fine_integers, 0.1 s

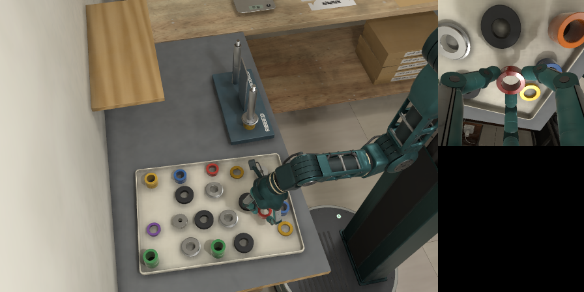R 406 17 57, 0 0 -100, -97 22 0, 34, tips 0 -25 152, 22 13 152, -22 13 152. Base. Camera 645 484 1124, -12 -55 -83, -98 19 2
40639,1729,5714,-19576,24563,-61,3412,0,-2534,15192,2172,1254,15188,-2222,1283,15165,0,0,0

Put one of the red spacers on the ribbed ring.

40630,1731,7225,-19590,24584,-27,1912,0,-1827,14955,1178,715,14770,-1246,654,14753,0,0,-1
